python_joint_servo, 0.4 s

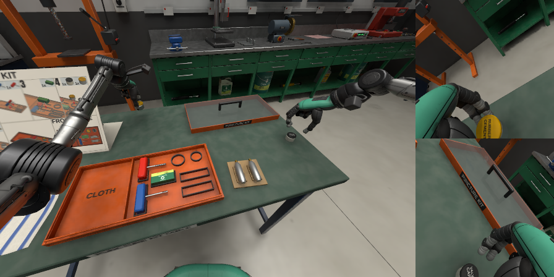R joints 116 68 -113 83 120 -53 -40, 579 -348 925, 0 0 -100, 72 70 0, 43, tips 15 18 124, 24 76 126, 6 76 125, -10 40 66, -21 39 60. L joints 75 23 -27 53 21 -77 25, 737 329 930, 0 0 -100, -94 -35 0, 31, tips 15 -22 124, 25 -70 126, 6 -67 125, -10 -41 57, -22 -41 51. Torso joints 210. Base. Head 0 34. Camera 160 0 1263, 72 0 -69, 0 -100 0
right.servo_j([2.030, 1.182, -1.974, 1.449, 2.096, -0.921, -0.690])
right.gripper.move(0.043)
right.move_thumb(0.015, 0.018, 0.124)
right.move_index(0.024, 0.076, 0.126)
right.move_middle(0.006, 0.076, 0.125)
right.move_ring(-0.010, 0.040, 0.066)
right.move_little(-0.021, 0.039, 0.060)
left.servo_j([1.304, 0.401, -0.478, 0.917, 0.367, -1.338, 0.442])
left.gripper.move(0.031)
left.move_thumb(0.015, -0.022, 0.124)
left.move_index(0.025, -0.070, 0.126)
left.move_middle(0.006, -0.067, 0.125)
left.move_ring(-0.010, -0.041, 0.057)
left.move_little(-0.022, -0.041, 0.051)
torso.move(0.210)
base.move(0.000, 0.000, 0.000)
head.move(0.001, 0.599)

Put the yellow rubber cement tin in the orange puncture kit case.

right.servo_j([2.030, 1.183, -1.974, 1.449, 2.096, -0.921, -0.690])
right.move_index(0.024, 0.076, 0.125)
left.servo_j([1.261, 0.403, -0.485, 1.020, 0.333, -1.403, 0.532])
left.gripper.move(0.016)
left.move_thumb(0.018, -0.052, 0.114)
left.move_index(0.022, -0.052, 0.121)
left.move_middle(0.006, -0.055, 0.120)
left.move_ring(-0.010, -0.043, 0.056)
left.move_little(-0.021, -0.041, 0.051)
head.move(0.001, 0.598)
